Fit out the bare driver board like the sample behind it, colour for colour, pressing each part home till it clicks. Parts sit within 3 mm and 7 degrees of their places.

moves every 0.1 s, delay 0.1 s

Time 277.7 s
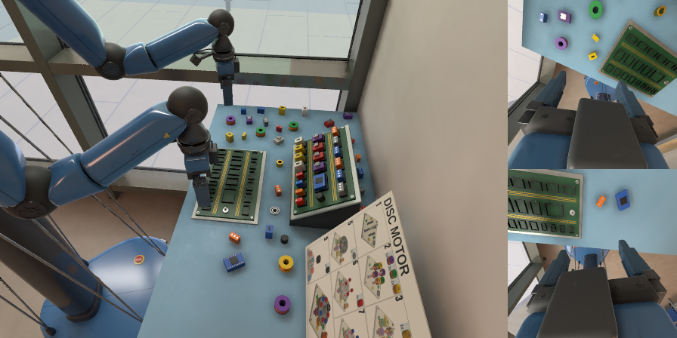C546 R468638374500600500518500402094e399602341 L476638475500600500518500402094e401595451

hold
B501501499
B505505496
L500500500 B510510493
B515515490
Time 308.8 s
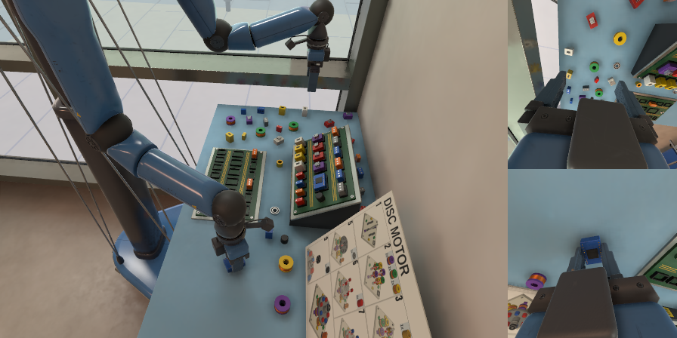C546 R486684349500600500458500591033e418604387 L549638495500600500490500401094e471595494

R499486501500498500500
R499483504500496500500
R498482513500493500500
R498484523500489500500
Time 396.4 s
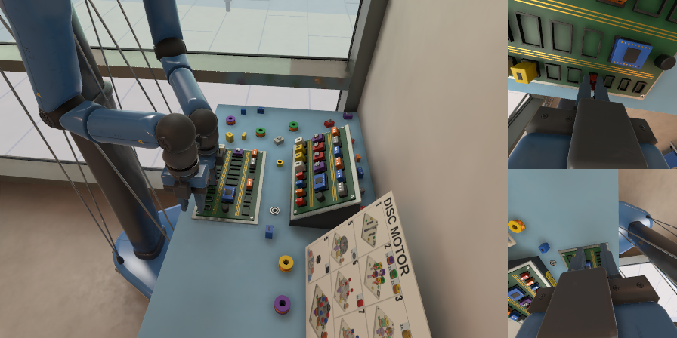C546 R462648366500600500401500511030e390598400 L465681417500600500490500401011e433604489

L500506499
hold
hold
hold
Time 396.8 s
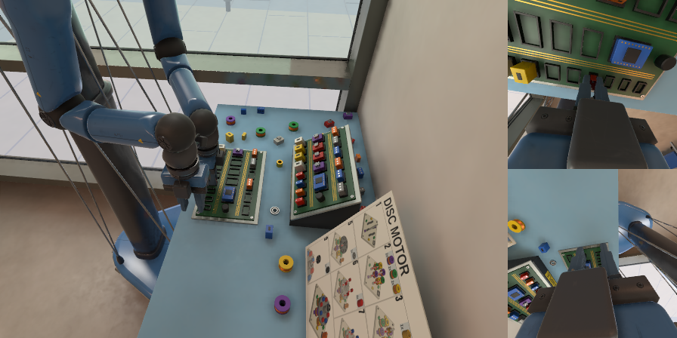C546 R462648366500600500401500511030e390598400 L465681417501600500490500401011e433604488

hold
L500505500
L500504500
L500503500
L500502500
L500501500
L500500500
L501499500
hold
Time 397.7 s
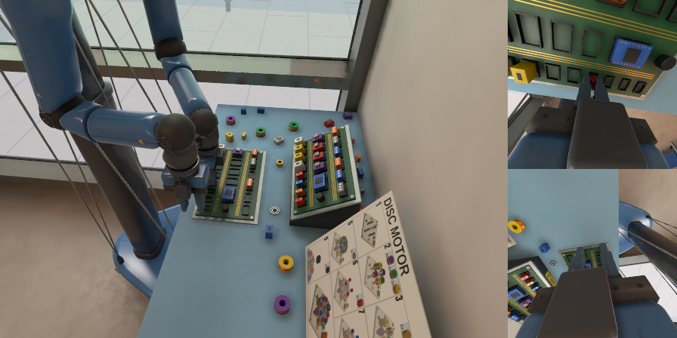C546 R462648366500600500401500511030e390598400 L465681417500600500490500401011e433604489

hold
L500499500500500500515
L500499500500500500513
hold
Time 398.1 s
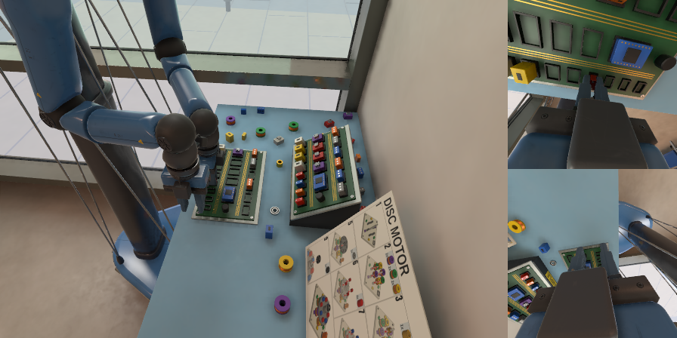C546 R462648366500600500401500511030e390598400 L465681417500600500490500401011e433604489

hold
hold
hold
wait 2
L500496501
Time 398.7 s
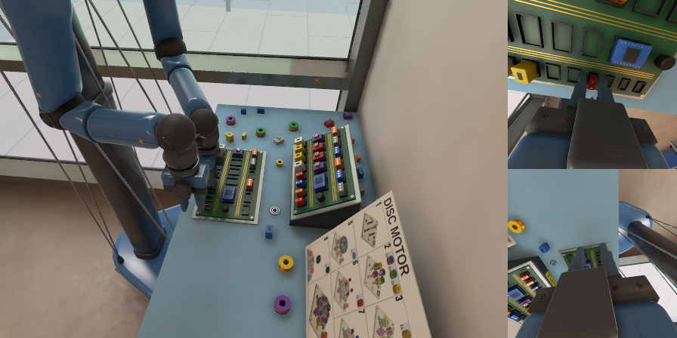C546 R462648366500600500401500511030e390598400 L465681417500600500490500401024e433604489

L500491501
L500485501
L500482502
L502481509
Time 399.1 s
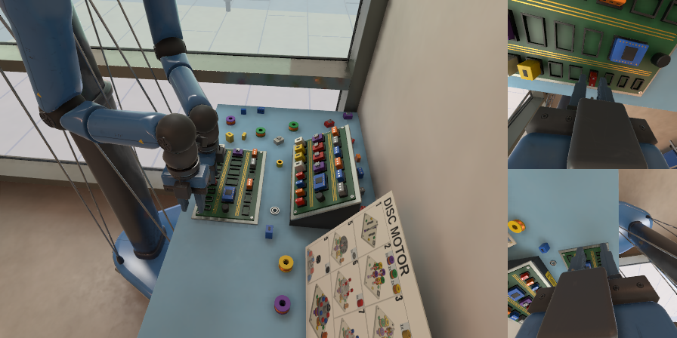C546 R462648366500600500401500511030e390598400 L465677418500600500490500401024e432604490

L504483519
L506488529
L507493536
L508496538500499500500
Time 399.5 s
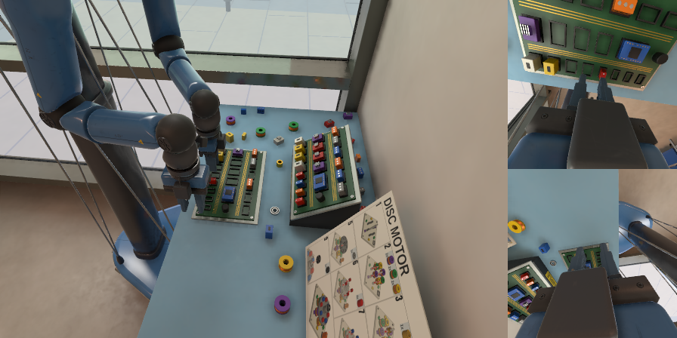C546 R462648366500600500401500511030e390598400 L467670425500600500490500401024e429604496

L508497539
L508499539
L508500538
L509501538501499499500
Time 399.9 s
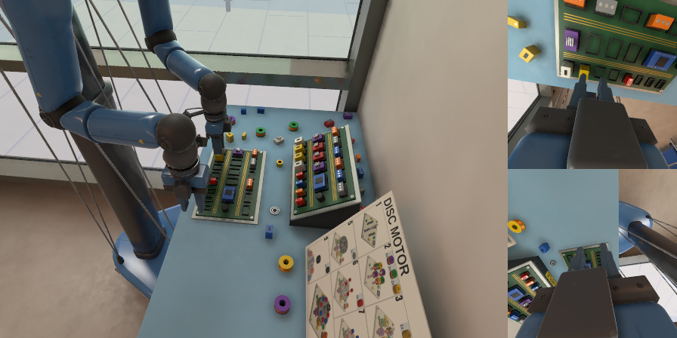C546 R462648366500600500401500511030e390598400 L470668443500600499491499400024e421603506

L510501540
L509500540
L508500539
L508500539
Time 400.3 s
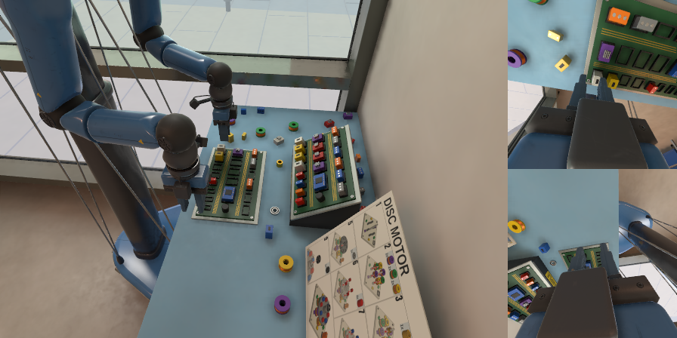C546 R462648366500600500401500511030e390598400 L474668460500600499492499400024e411601508

L509500539
L509500538501499500500
L509500539
L510500539
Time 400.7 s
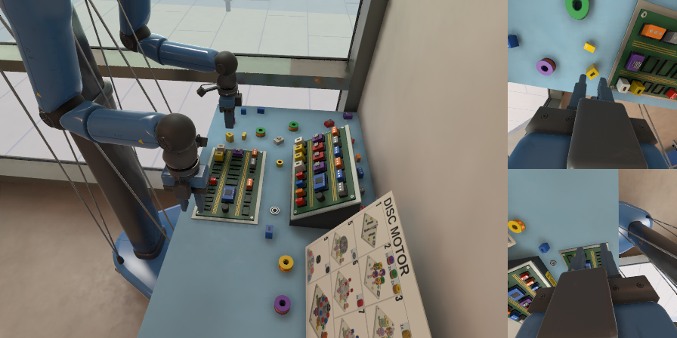C546 R462648366500600500401500511030e390598400 L478668477500600499492499400024e402599502

L510500539
L510500538
L510501537
L510502537501499500500
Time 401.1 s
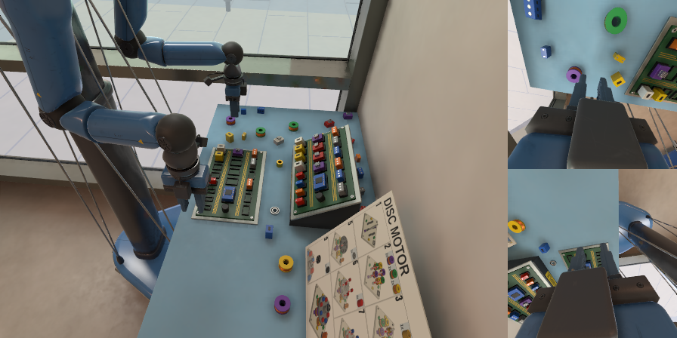C546 R462648366500600500401500511030e390598400 L482668494500600499493499400024e402600492

L510504537
L509506534
L508509529
L507514523
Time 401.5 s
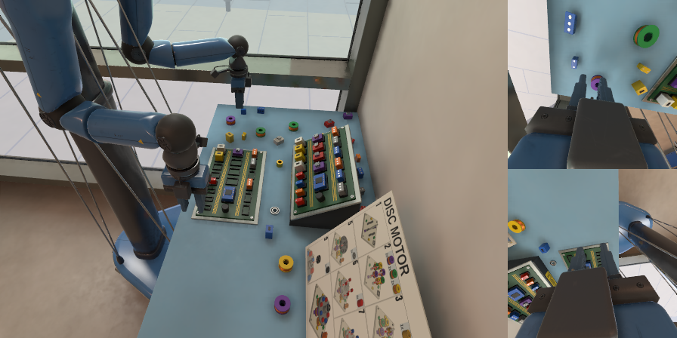C546 R462648366500600500401500511030e390598400 L485670510500600499493499400024e410602486

L505517518
L503518511
L502518506
L502516503
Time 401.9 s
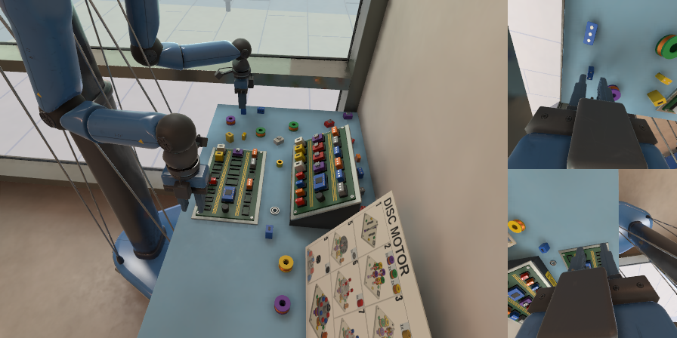C546 R462648366500600500401500511030e390598400 L487677517500600500493500400024e416603486

L501513501
L500510499
L500507499
L500503500
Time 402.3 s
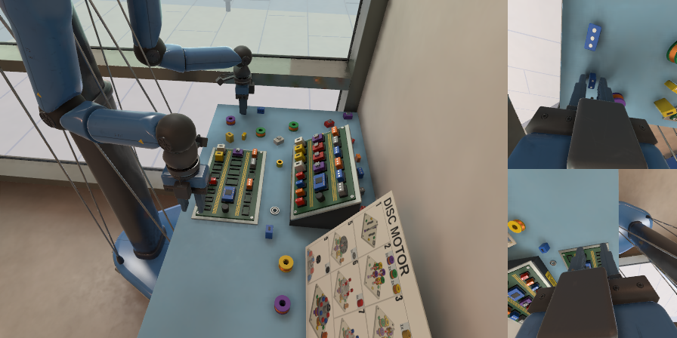C546 R462648366500600500401500511030e390598400 L488683518500600500493500400024e418603487

hold
hold
L500500500500500500476
hold
hold
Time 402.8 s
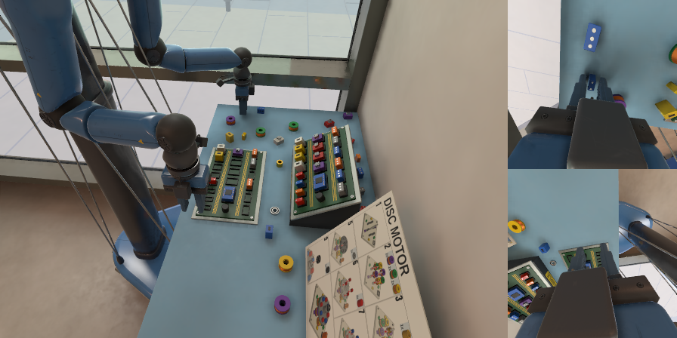C546 R462648366500600500401500511030e390598400 L488684518500600500493500400024e418603487

hold
hold
hold
hold
hold
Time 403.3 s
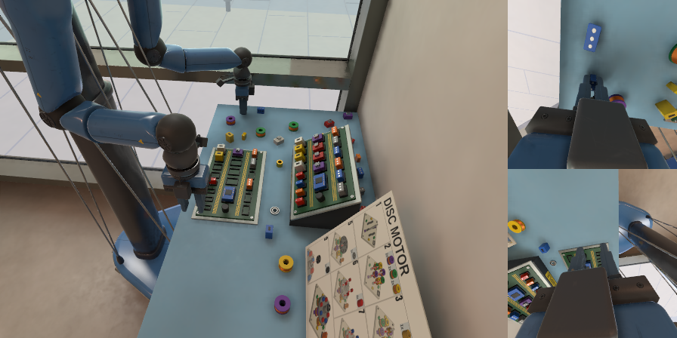C546 R462648366500600500401500511030e390598400 L488684518500600500493500400011e418603487

R504499498
R508499496
R512499494
R515498493
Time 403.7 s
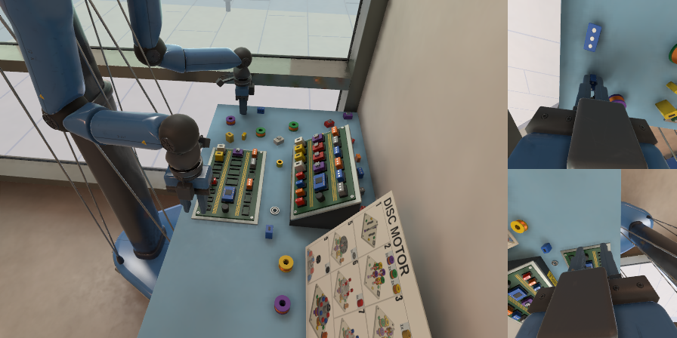C546 R464648365500600500401500511030e392599399 L488684518500600500493500400011e418603487

R518498490
R520497486
R519496479
R517495473
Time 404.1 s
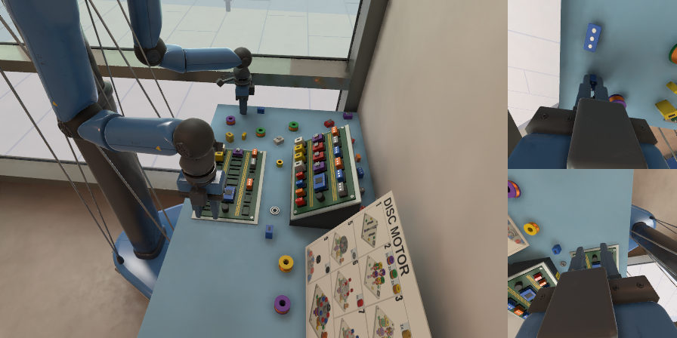C546 R472647359500600500401500511030e400602395 L488684518500600500493500400011e418603487

R510496470
R504496469
R499496471
R497496474
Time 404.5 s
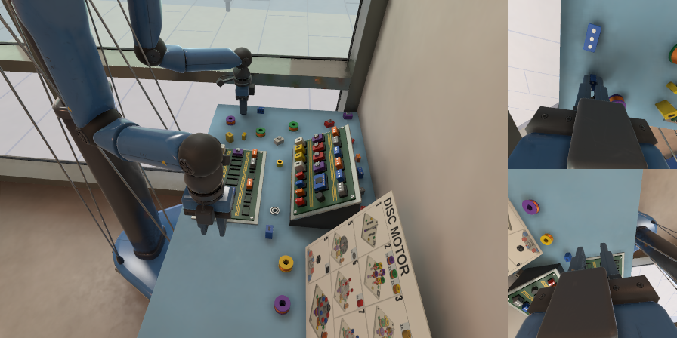C546 R476645346500600500401500511030e411604391 L488684518500600500493500400011e418603487

R498496476
R499496479
R499497482
R499498483
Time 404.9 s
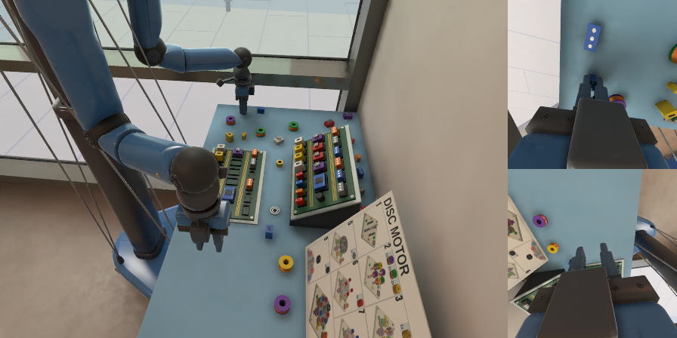C546 R475643336500600500401500511030e417604388 L488684518500600500493500400011e418603487

R499499486
R499499488
R500498491
R499498493
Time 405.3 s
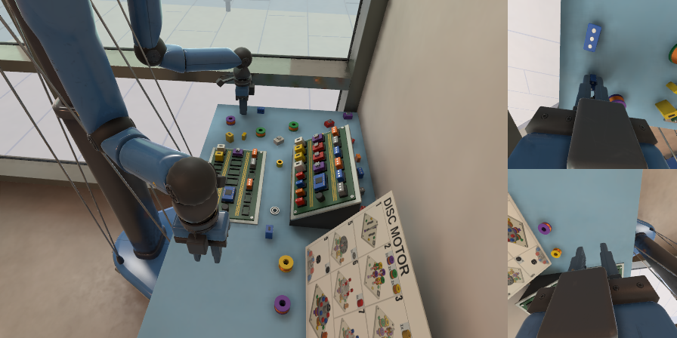C546 R475643330500600500401500511030e420604385 L488684518500600500493500400011e418603487

hold
hold
hold
L500495500
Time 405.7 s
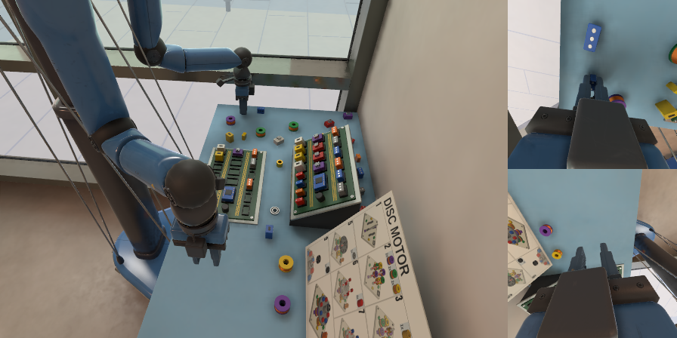C546 R475642329500600500401500511030e421604384 L488684518500600500493500400011e418603487

L501489500
L500485500
L499482500
L498478496
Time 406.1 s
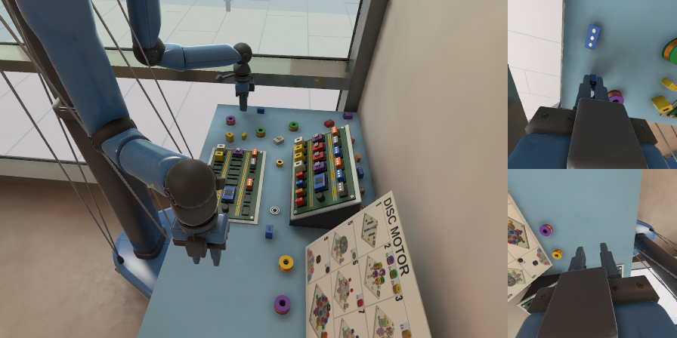C546 R475642329500600500401500511030e421604384 L488679518500600500493500400011e417603487

L496476489500499500500
L494478479
L493482471
L493488465
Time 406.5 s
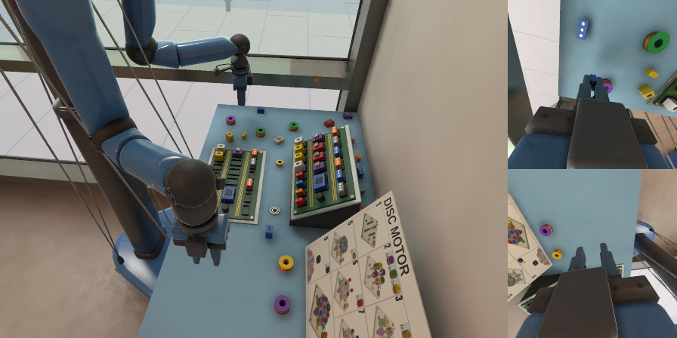C546 R475642329500600500401500511030e421604384 L486669511500600501494501400011e412602486

L493493463
L493497462
L493499462499499500500
L493500462
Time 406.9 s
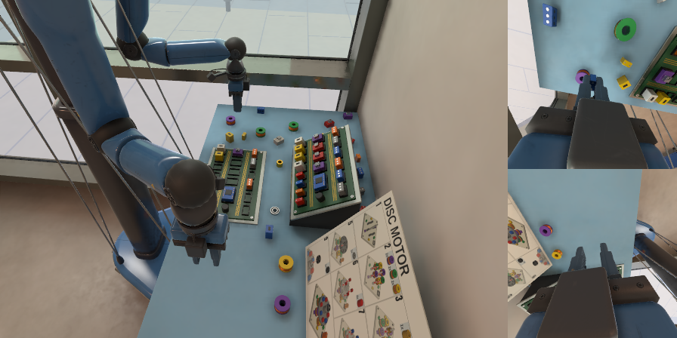C546 R475642329500600500401500511030e421604384 L483666495500600501494501400011e404600491

L492500462
L492500461
L492500460499499500500
L492500460
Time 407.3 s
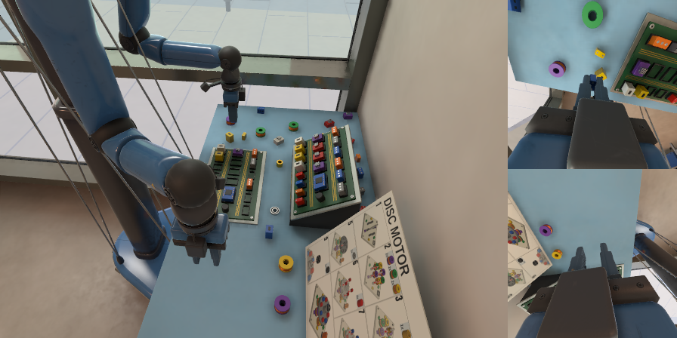C546 R475642329500600500401500511030e421604384 L480666478500600501495501400011e403600500

L492499460
L492500460
L492501460
L493500461499499500500
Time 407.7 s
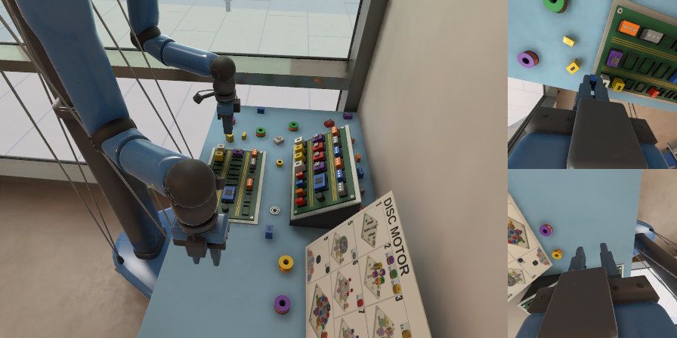C546 R475642329500600500401500511030e421604384 L476666461500600501496501400011e410601507

L493500462
L493501462
L493501462
L493501463
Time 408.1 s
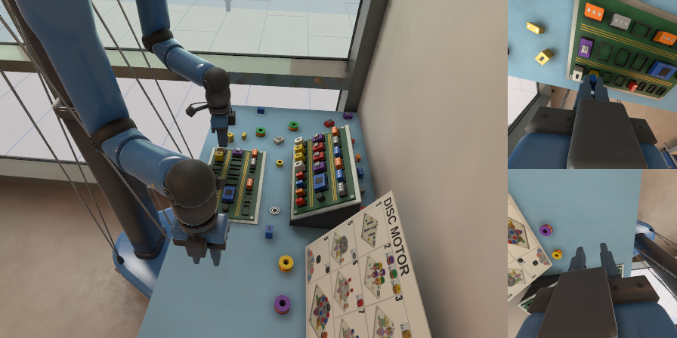C546 R475642329500600500401500511030e421604384 L473666444501600501497501400011e420603506

L493501464
L494501467499499500500
L495501471
L495501474
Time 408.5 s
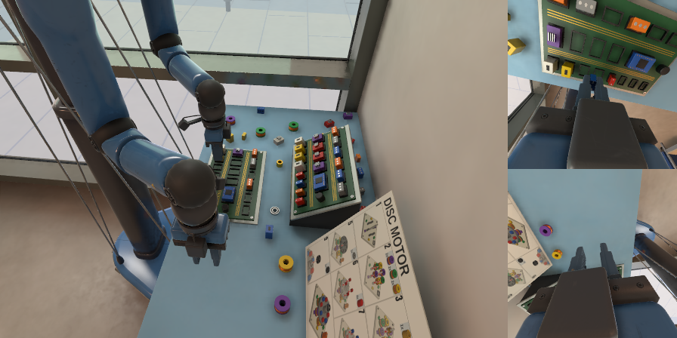C546 R475642329500600500401500511030e421604384 L470667429501600500498500400011e428604499

L495502476
L496502479
L496503482
L497504485
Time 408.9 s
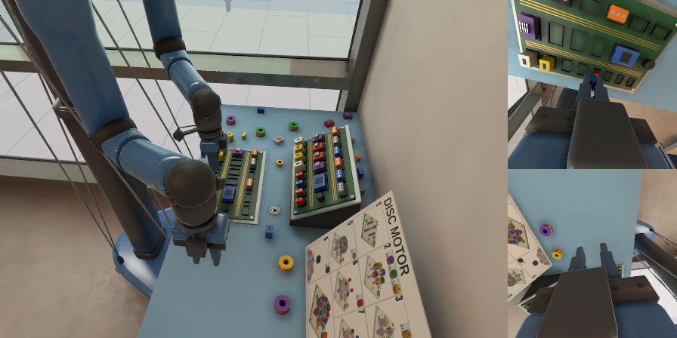C546 R475642329500600500401500511030e421604384 L468668419501600500498500400011e432604492

L498504489
L498505493
L499505496
L500503498
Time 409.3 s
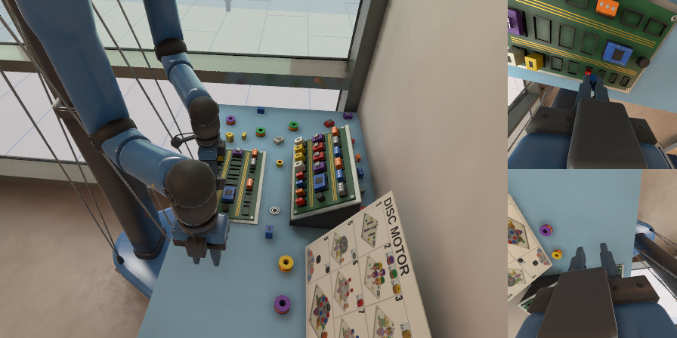C546 R475642329500600500401500511030e421604384 L467670415501600500498500400011e433604488

hold
hold
B500500499
B500500489
B500500475
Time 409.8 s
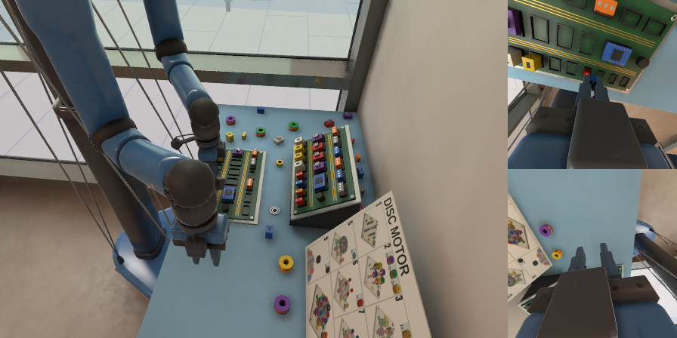C546 R474642329500600500401500511030e421604384 L467671414501600500497500400011e434604487

B500500467
R500500499 B500500472
B500500486
hold
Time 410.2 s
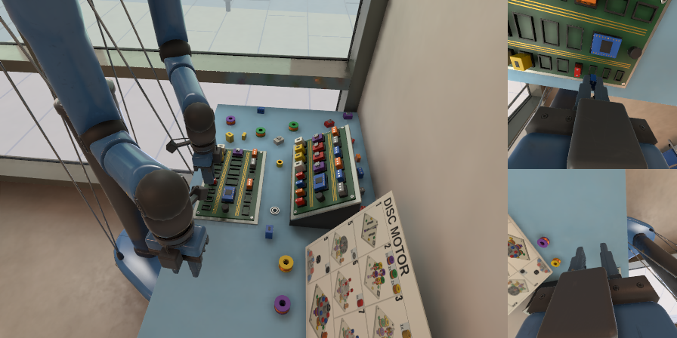C546 R465643323500600500402500520030e416604383 L465671409501600500489500401011e437604485

hold
L500502501
L500505501
L500508500
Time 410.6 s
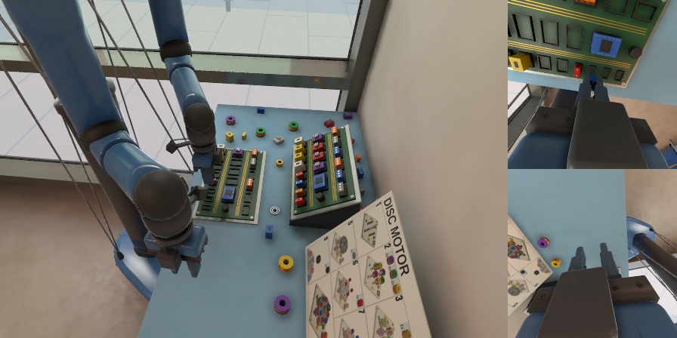C546 R465642323500600500402500520030e416604383 L465671409501600500489500401011e438604484

L500509500
L499510500
L500510500
L500509500
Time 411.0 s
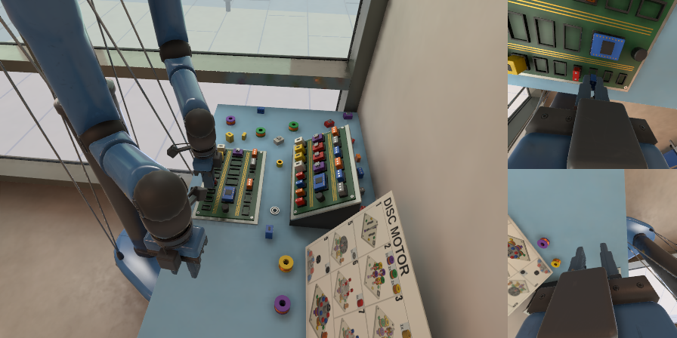C546 R465642323500600500402500520030e416604383 L464676409501600500489500401011e438604484

L500507500
L500504500
hold
hold
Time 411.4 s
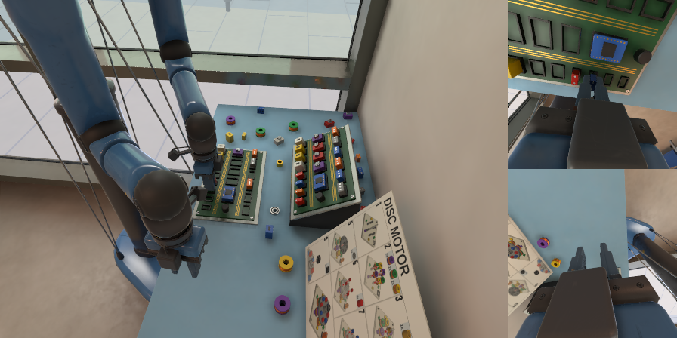C546 R465642323500600500402500520030e416604383 L465678409501600500489500401011e438604484

L499501500
L499503500
L499504500
L500503500
L500502500
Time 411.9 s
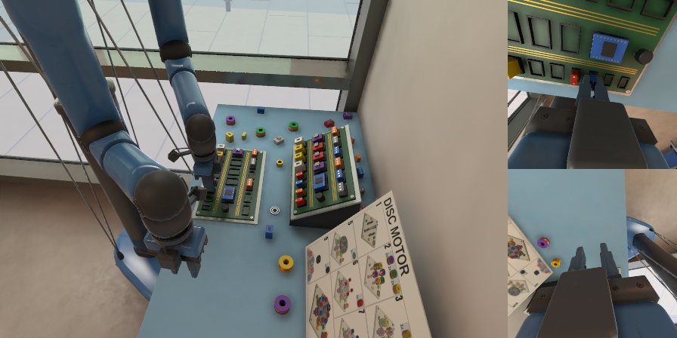C546 R465642323500600500402500520030e416604383 L464679409501600499489500401011e438604483

L500502500
L501503500
L501503500
hold
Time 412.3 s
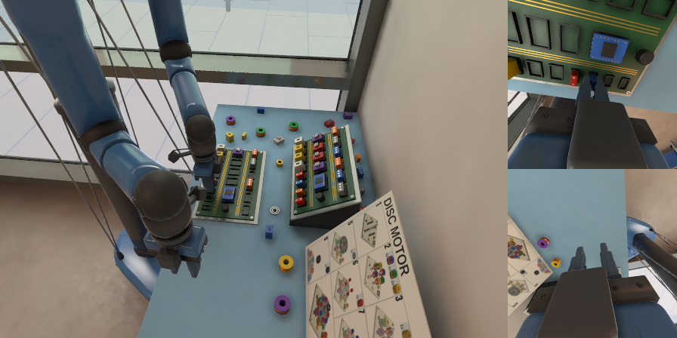C546 R465642323500600500402500520030e416604383 L464680409501600500489500401011e438604483

hold
L501503500
L501504500
L500504500
L500505500
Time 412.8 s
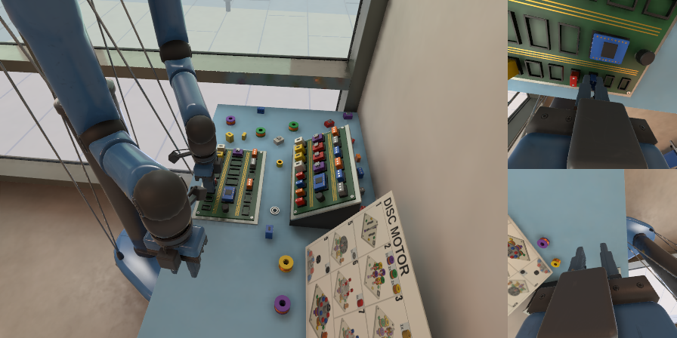C546 R465642323500600500402500520030e416604383 L464680409500600500489500401011e438604483

hold
L500505500
L500505500
L500505500
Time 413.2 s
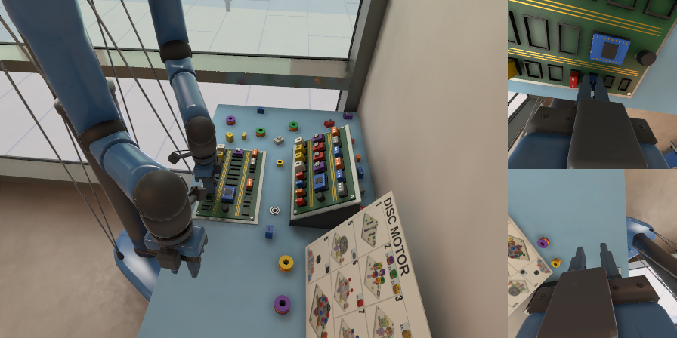C546 R465642323500600500402500520030e416604383 L464681409501600500489500401011e438604483

hold
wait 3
L500504501
L500503501
L500501500
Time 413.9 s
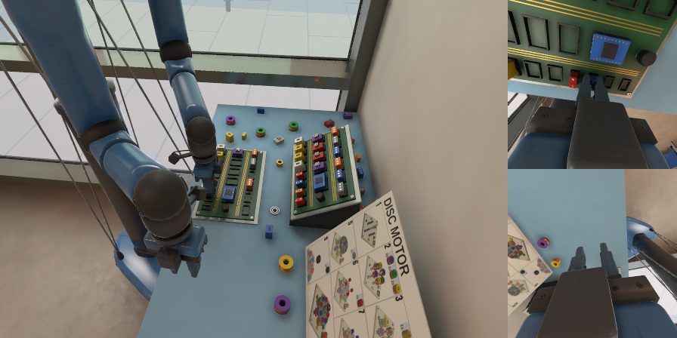C546 R465642323500600500402500520030e416604383 L464681409501600499489499401011e438604483

hold
L500500500
L501499500
hold
hold
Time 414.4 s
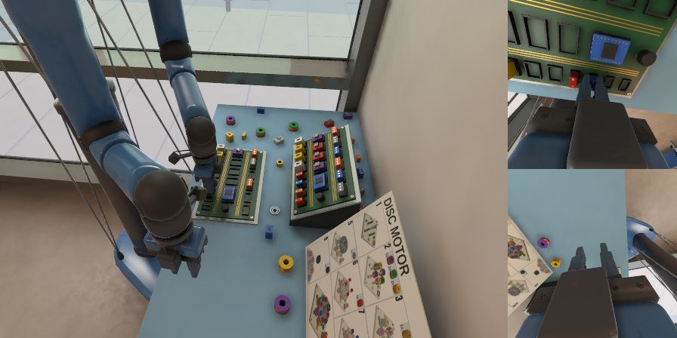C546 R465642323500600500402500520030e416604383 L464681409500600499489499401011e438604483

L501498500500500499515
L501498500500500500514
L501499500500500500500
hold
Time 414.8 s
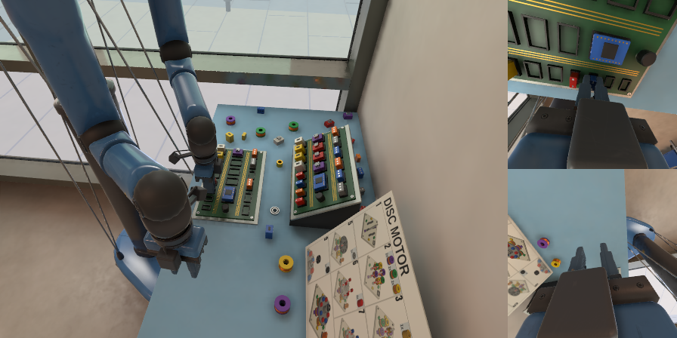C546 R465642323500600500402500520030e416604383 L464681409500600499489499401011e438604483

hold
hold
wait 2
L499496501
L499491501
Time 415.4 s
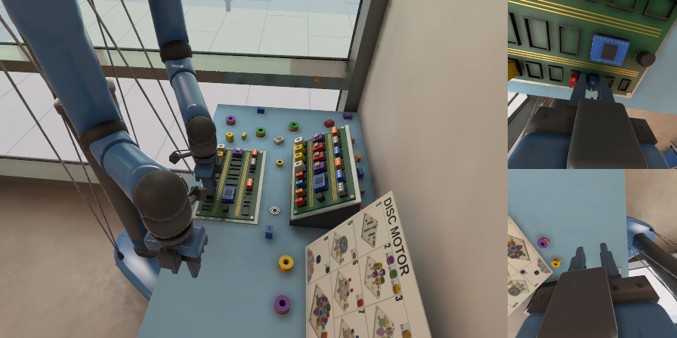C546 R465642323500600500402500520030e416604383 L465681409501600499489500401025e438604483

L499488501
L499488501
L499489500
L500491500
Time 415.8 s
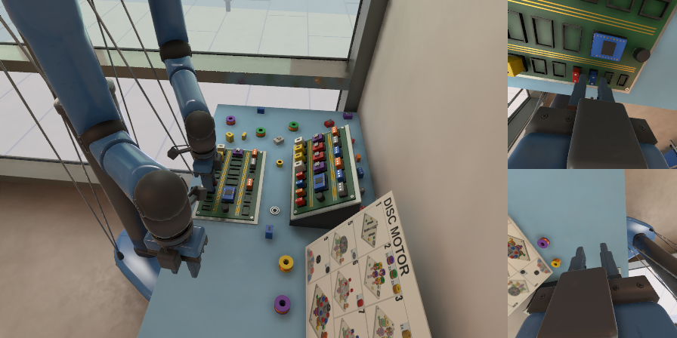C546 R465642323500600500402500520030e416604383 L464676410501600499489499401025e438604484

L500495500
hold
hold
hold
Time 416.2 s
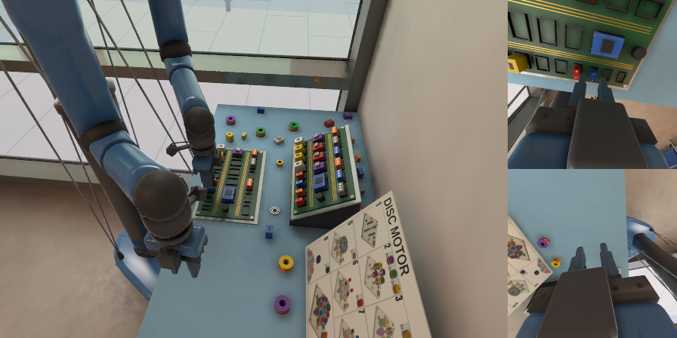C546 R465642323500600500402500520030e416604383 L464674409501600500489500401025e438604485

L500495501500501500507
L501491504
L502490510500503500500
L503491516500504500500
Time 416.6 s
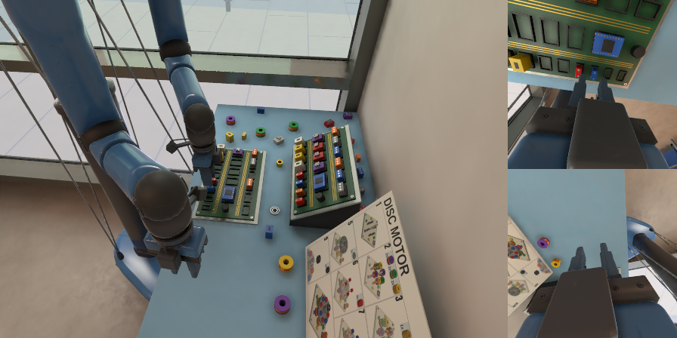C546 R465642323500600500402500520030e416604383 L464671411501600499488500401025e437604485

L503493523500505500500
L504494528500507500500
L505496533500509500500
L507498537501510500500
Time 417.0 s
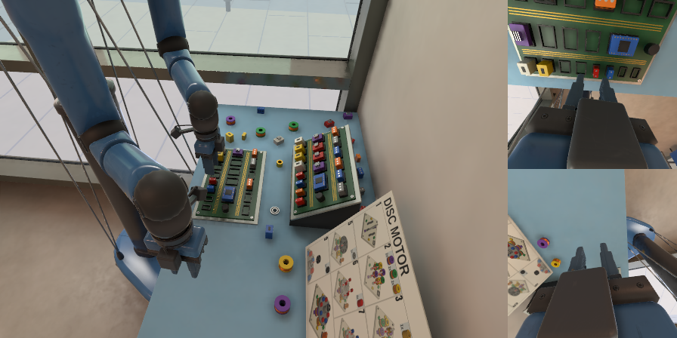C546 R465642323500600500402500520030e416604383 L466668421500600499478499402032e434604494

L507499538501511500500
L507500538500512499500
L508501539500512499500
L508501539501512500500
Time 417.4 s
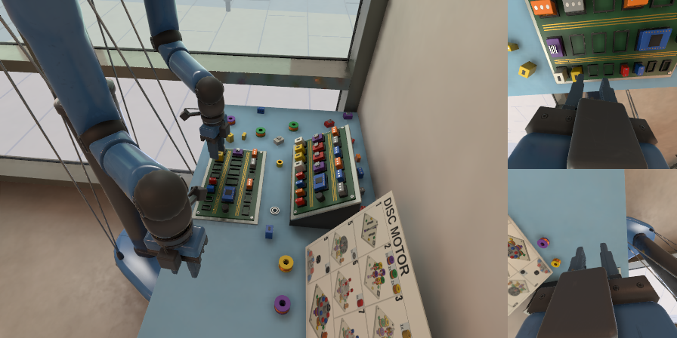C546 R465642323500600500402500520030e416604383 L469668438500600499461499408032e427603505

L507500540501512500500
L507500541501512499500
L507501539500512499500
L507503536500511500500
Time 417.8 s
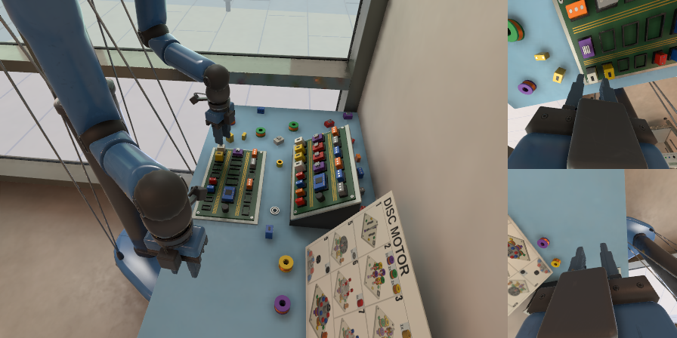C546 R465642323500600500402500520030e416604383 L472668456500600499445500417032e416600510

L506505533501509500500
L506508530501508499500
L505512526501507499500
L504514521501505500500
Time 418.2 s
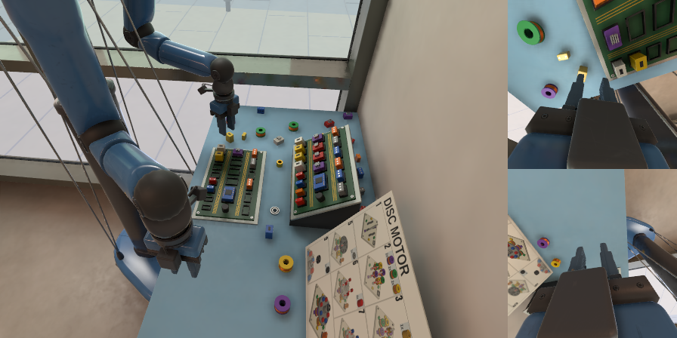C546 R465642323500600500402500520030e416604383 L475671470500600499434499425032e405598507

L503516514501504500500
L503517507501503499500
L502515502
L500512500500500500500
